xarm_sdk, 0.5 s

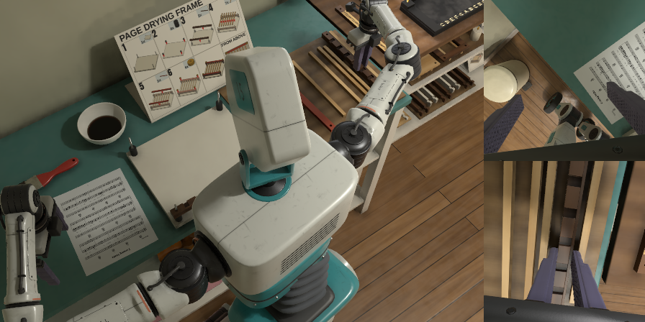R 375 -714 40, 1 0 -100, -14 -99 0, 21. L 353 405 213, 0 0 -100, 77 -64 0, 128. Base. Camera -356 416 1438, 42 -35 -84, -66 -75 -2
right.set_servo_cartesian([374.8, -714.3, 40.0, -180.0, -0.3, -8.0])
right.set_gripper_position(141)
left.set_servo_cartesian([353.2, 405.2, 213.4, 179.9, 0.0, 50.4])
left.set_gripper_position(850)
base.move(0.0, 0.0, 0.0)

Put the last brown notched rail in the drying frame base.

right.set_servo_cartesian([380.7, -698.2, 132.4, -180.0, -0.1, 2.0])
right.set_gripper_position(77)
left.set_servo_cartesian([353.0, 405.4, 213.5, 179.9, 0.0, 50.4])
